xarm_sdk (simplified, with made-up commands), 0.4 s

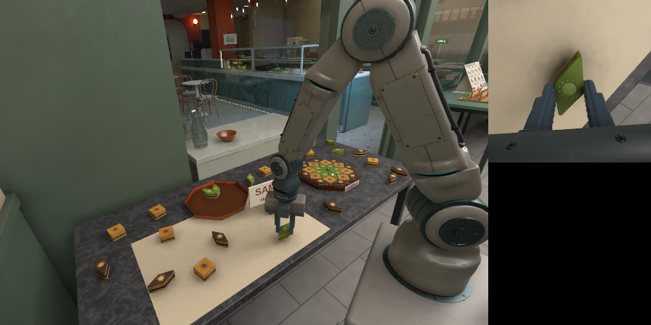R 403 31 902, 0 0 -100, -94 -35 0, 30. Base. Camera 134 538 1415, 57 -70 -44, -79 -61 -6
arm.set_servo_cartesian([402.5, 30.9, 902.2, 180.0, 0.0, -69.3])
arm.set_gripper_position(231)
base.move(0.0, 0.0, 0.0)

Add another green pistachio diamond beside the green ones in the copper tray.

arm.set_servo_cartesian([456.6, 78.2, 934.3, 180.1, 0.1, -76.8])
arm.set_gripper_position(200)
